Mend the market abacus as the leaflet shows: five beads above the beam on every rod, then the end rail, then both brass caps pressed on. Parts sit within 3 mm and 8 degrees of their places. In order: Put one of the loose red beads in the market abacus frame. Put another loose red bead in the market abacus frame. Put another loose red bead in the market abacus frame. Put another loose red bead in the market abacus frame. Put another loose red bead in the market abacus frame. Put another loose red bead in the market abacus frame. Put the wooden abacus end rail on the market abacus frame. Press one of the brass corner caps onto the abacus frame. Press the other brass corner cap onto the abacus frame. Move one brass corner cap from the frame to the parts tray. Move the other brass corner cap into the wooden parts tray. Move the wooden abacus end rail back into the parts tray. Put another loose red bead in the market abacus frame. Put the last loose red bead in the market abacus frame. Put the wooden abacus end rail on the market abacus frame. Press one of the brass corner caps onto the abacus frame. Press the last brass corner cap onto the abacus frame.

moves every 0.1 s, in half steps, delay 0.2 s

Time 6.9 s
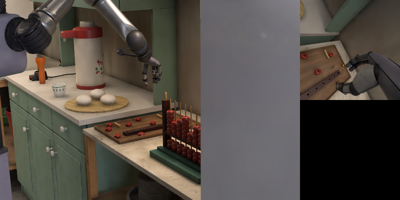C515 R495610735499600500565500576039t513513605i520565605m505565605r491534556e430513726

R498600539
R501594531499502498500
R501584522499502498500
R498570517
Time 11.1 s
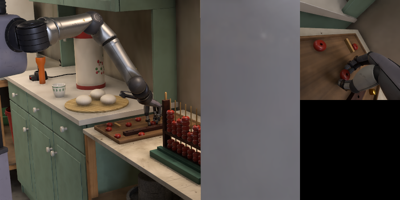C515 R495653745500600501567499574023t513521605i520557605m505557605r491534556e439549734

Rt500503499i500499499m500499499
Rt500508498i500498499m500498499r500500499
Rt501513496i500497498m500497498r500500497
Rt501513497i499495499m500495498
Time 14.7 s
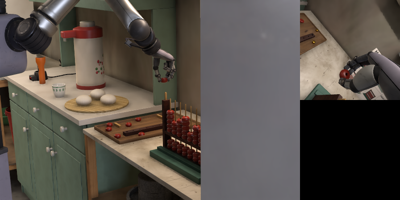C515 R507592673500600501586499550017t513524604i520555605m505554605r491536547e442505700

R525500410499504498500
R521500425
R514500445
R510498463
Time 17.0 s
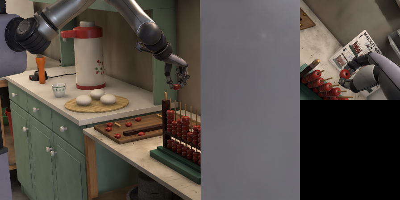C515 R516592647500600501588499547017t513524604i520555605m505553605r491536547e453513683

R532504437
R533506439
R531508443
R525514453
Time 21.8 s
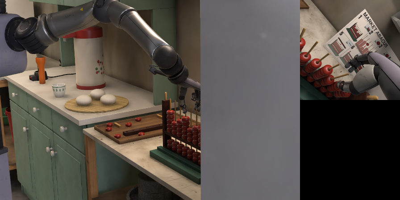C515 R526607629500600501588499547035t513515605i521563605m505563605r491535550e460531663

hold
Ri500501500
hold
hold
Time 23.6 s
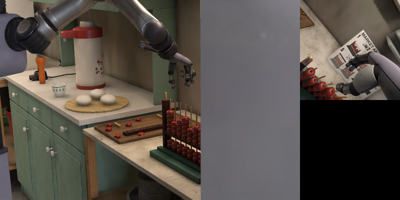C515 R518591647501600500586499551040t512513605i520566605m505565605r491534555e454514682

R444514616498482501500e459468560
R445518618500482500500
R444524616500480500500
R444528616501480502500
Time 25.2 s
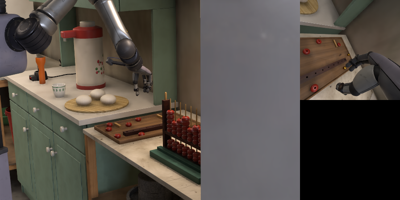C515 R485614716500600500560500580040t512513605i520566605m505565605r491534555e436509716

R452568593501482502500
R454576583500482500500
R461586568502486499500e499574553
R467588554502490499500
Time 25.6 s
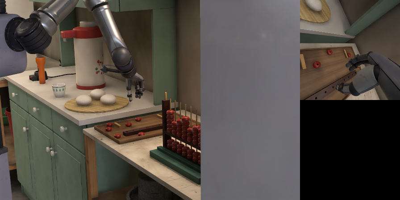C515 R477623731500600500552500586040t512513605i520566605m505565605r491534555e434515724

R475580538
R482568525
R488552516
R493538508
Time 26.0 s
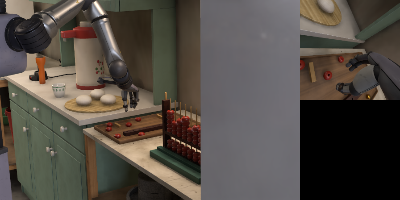C515 R472637741500600500546500589040t512513605i520566605m505565605r491534555e434527732

R496522505
hold
hold
hold
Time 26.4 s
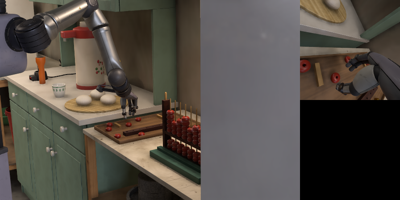C515 R471644743500600501546499589040t512513605i520566605m505565605r491534555e435533734

hold
R497502499
R497508499
R497518499
R497526499
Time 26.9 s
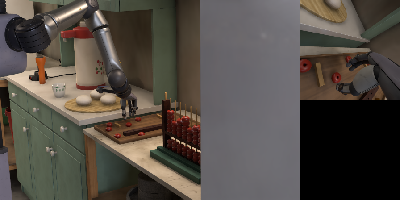C515 R471645743500600501546499589040t512513605i520566605m505565605r491534555e435534734

R497532499
R497534499
R497530499
R497522499
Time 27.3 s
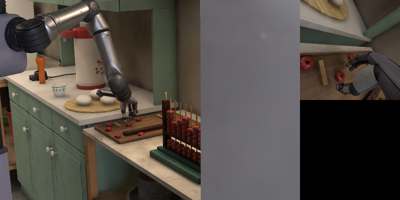C515 R471649743500600501546499589040t512513605i520566605m505565605r491534555e436537734

R497514499
hold
hold
hold
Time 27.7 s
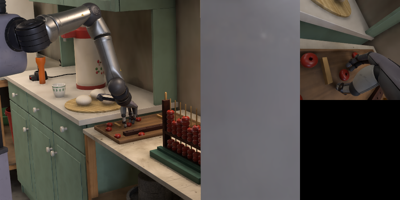C515 R471653743500600501546499589040t512513605i520566605m505565605r491534555e437541735

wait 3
R497498499
hold
hold
Rt500506500i500495500m500496500
hold
Rm500496500
Rt500505500i500496500m500496500
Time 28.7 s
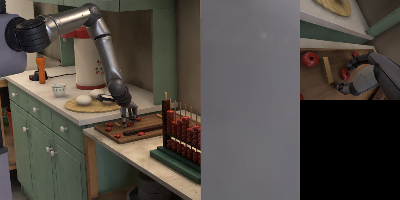C515 R471653742500600501546499589038t512514605i520565605m505565605r491534555e437541735

Rt500505500i500496500m500496500
Ri500496500m500496500
Rt500505500i500496500m500496500
Rt500505500i500496500m500496500
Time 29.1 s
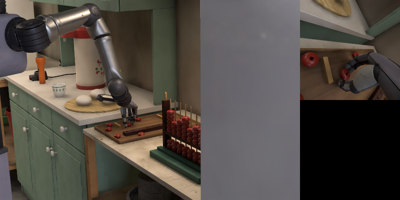C515 R471653742500600501546499589026t512520605i520559605m505559605r491534555e437541735

Rt500502500i500498500m500496500
Ri500499500m500500501
Rt501506498i500498499m500499499
Rt501511497i499496499m500497499r500500498
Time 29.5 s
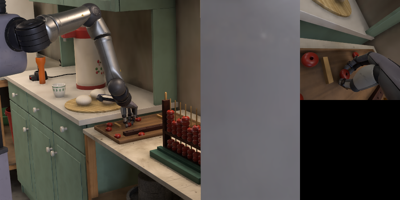C515 R471653742500600501546499589020t512523605i520556606m505555605r491534555e437541735

Rt501513496i499494498m500495497
Rr500500497
Rt501511497i499493498
Rm499496499r500500498
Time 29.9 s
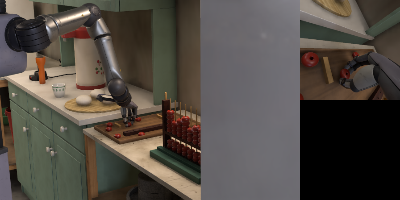C515 R471653742500600501546499589018t512525604i520557605m506555605r491534554e437541735

Rr500500498
hold
Rm500496499r500500498
hold
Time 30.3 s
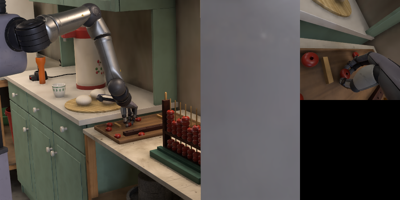C515 R471653742500600501546499589017t512525604i520556605m505555605r491534551e437541735

Rr500501498
R497494499
R498488501
R498474501r500501498
R500458500
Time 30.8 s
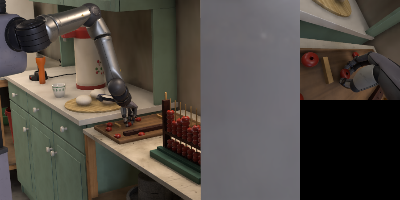C515 R471653742500600501546499589017t512525604i520556605m505554605r491535549e437541735

R500440500
R499422498e478430493
R503404494500504500500
R506392486500510500500
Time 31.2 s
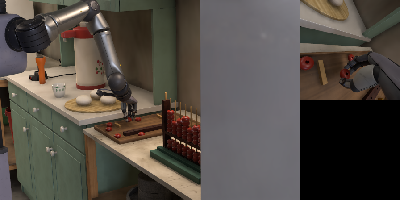C515 R471647742500600501546499589017t512525604i520556605m505554605r491536547e436536734

R513388473500516500500
R520390457498518501500
R526398443500520500500
R533408430500520500500e491426444
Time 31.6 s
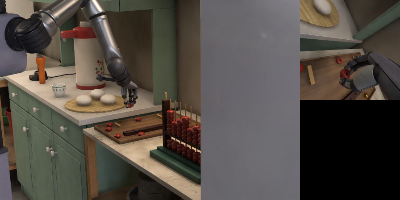C515 R472630740500600501550499586017t512525604i520556605m505554605r491536547e432522731

R539420420500522500500
R544430413500522500500
R546438408498522501500
R547442405500522500500
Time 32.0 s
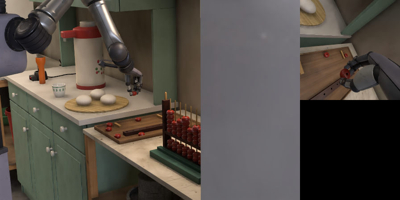C515 R478616729500600501560499580017t512525604i520556605m505553604r491536547e431510723

R547444405500522500500
R548444407500522500500
R551444408500520500500
R551442408498520501500e506482456
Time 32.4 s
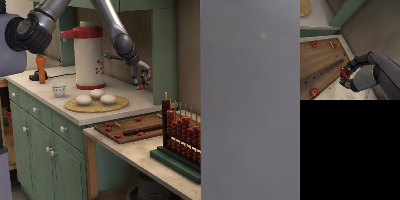C515 R486607715500600501569499572017t512525604i520556605m505553604r491536547e432503713

R551444405498522501500
R550446403498522501500
R549452400500522500500
R547458396499522498500
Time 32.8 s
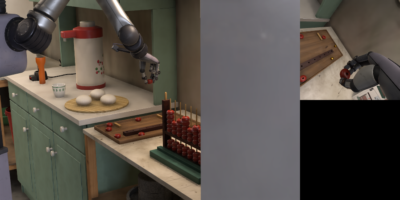C515 R494599700500600501577500564017t512525604i520556605m505553604r491536547e434499705

R547466393499522498500
R546472390499522498500
R545478388500520500500
R539484386500516500500
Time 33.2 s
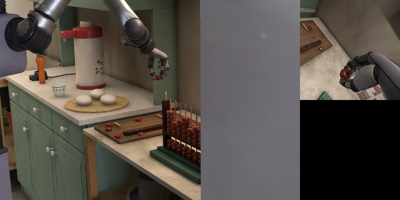C515 R502592684500600501584499555017t512525604i520556605m505553604r491536547e436499699

R536490384498512501500
R531494384
R530502389
R525514398
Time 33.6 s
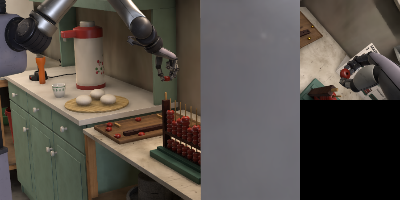C515 R509590666500600501588500547017t512525604i520556605m505553604r491536547e442502691

R520528419t503510497i499492498e534536432
R514542445499500498500
R507546471
R503540489
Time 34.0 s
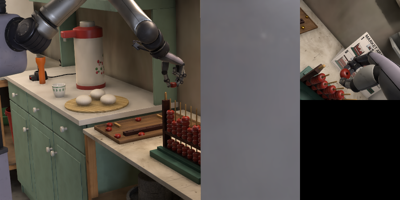C515 R513593650499600501588500547016t512526604i520556605m505553604r491536547e449507681

R501528497
R501516502
hold
R498502501
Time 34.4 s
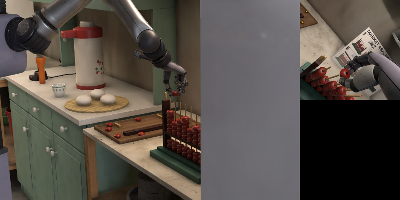C515 R514599648500600501588500547016t513525604i520556605m505553604r491536547e451511676

Rt501510497m500498499
hold
hold
R497502504
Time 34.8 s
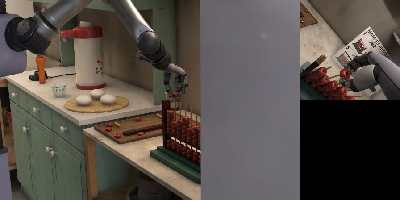C515 R514600648500600501588500547016t513525604i520556605m505553604r491536547e452512676

R497506504
R497508504
R497510504
hold
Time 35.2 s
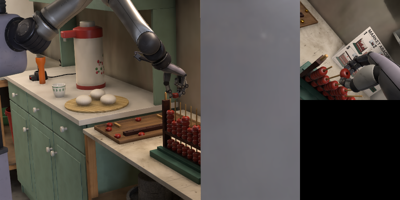C515 R514600648500600500588500547016t513526604i520556605m505553604r491536547e452512676

hold
hold
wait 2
R499500503
R497504504
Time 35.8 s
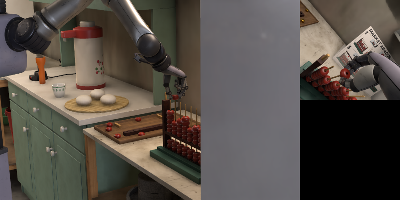C515 R514601648500600500588500547016t513526604i520556605m505553604r491536547e452512676

R497508504
R497514504t500509498i498491498
R498516501
R498518501
R499518503
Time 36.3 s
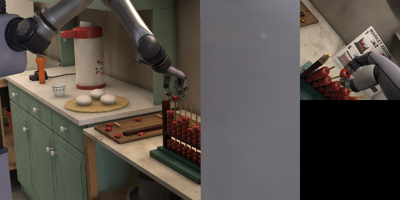C515 R514603649500600501588500547016t512525604i520556605m505553604r491536547e453513675

R499516503t502511497i499493498
R499514503
R498512501
hold
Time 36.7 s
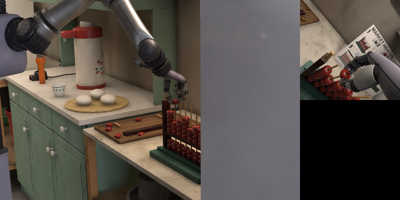C515 R514606649500600501588500547017t511525604i519555605m505553604r491536547e453514675

hold
hold
hold
Rt502508498i500494498m500499499
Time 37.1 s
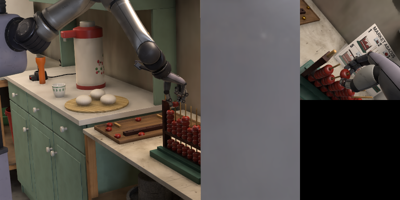C515 R514608649500600500588500547017t511525604i519556605m505553604r491536547e454515674

Rt501503500i500498500m500499500
Rt500499500i500501500m500501500
Rt500498500i499502500m500502500
Rt500497500i499503500m500504500
Rt500496500i500504500m500505500
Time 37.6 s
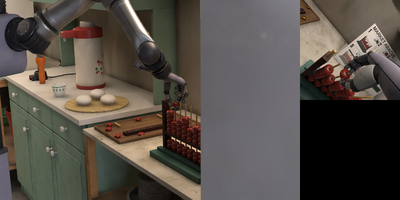C515 R514608649500600500588500547018t511524605i520557606m505554604r491536547e454515674

Rt501490500i500509500m500509501r500499504
Ri501506500m500508501r500498505
Rr500498506
Rr500499505
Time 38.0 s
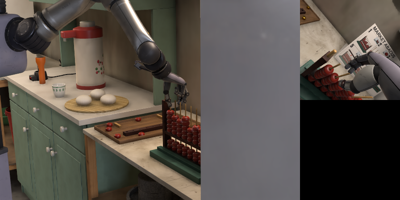C515 R514608649500600501588500547028t511519605i519562606m505560605r491536547e454515674

hold
Rr500500502
Rt501500500
Rr500500501
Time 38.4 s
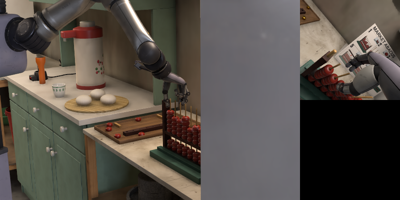C515 R514608649500600501588500547039t512513605i520565606m505565605r492534554e454515674

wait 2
R498490501
R496480502
R496464502
R496448502
R498430508
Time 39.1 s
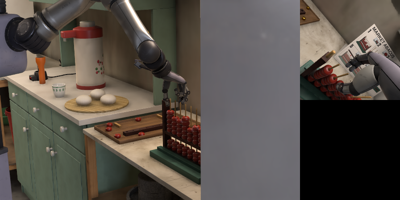C515 R514606649500600501588500547039t513513605i520565606m505565605r492534556e454514674

R493420517e473462530
R481428546
R470446575
R461472602
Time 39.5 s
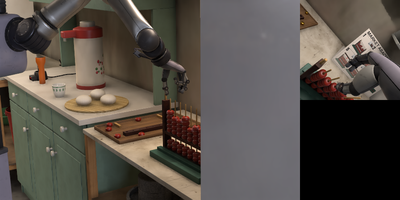C515 R514596650500600500588500547039t513513605i520565606m505565605r491534556e451510678

R457494616
R456510621500498500500
R456520618
R458526617e466484552
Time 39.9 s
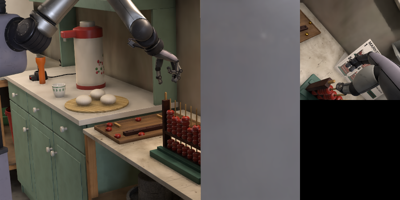C515 R508591665501600500588499547039t513513605i520565606m505565605r491534556e444503688

R463532617501498502500
R465536614
R467540613501498502500
R467544613500498500500
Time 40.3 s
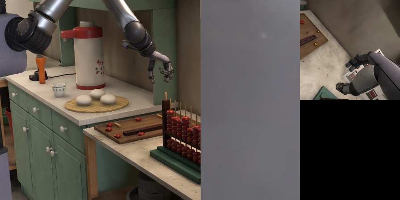C515 R502596683500600501588499547039t513513605i520565606m505565605r491534556e438500697

R468546614500498500500
R466546615
R466548615500498500500
R466548615
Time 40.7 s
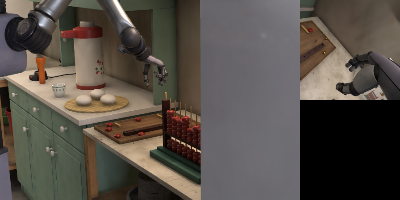C515 R497603701500600500588500548039t513513605i520565606m505565605r492534556e435501706

R468550614500498500500
R467550613
R467548613
R466548611500498500500e463548572
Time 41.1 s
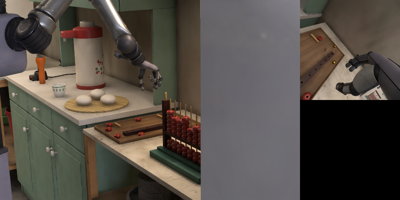C515 R493610719500600500587500549039t513513605i520565606m505565605r491534556e432506718

R468546610
R468550610502496499500
R470554609
R469564603e476560549
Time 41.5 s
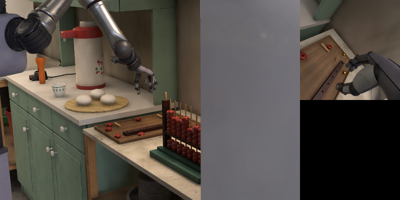C515 R488618736500600500587500550039t513513605i520565606m505565605r491534556e426513729

R467574597e486564542
R470584579
R474586561500498500500e501572531
R481580542
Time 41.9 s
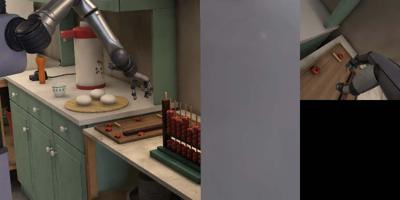C515 R483628752500600501586500551039t513513605i520565606m505565605r492534556e422522737

R487568527
R491552516e508546511
R494536510
R496520505
